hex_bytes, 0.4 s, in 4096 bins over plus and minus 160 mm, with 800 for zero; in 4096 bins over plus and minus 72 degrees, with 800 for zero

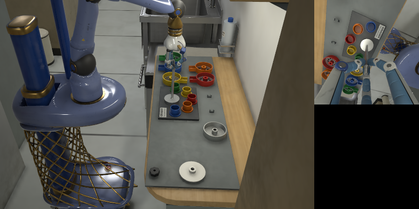R 75 665 1169, 0 100 0, -98 0 20, 7, tips 0 -12 146, 10 5 146, -10 5 145. Base. Camera 1742, 0 60 80, 100 0 0

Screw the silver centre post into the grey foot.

807807823800800800FFF80080180C800800800800800800800800800
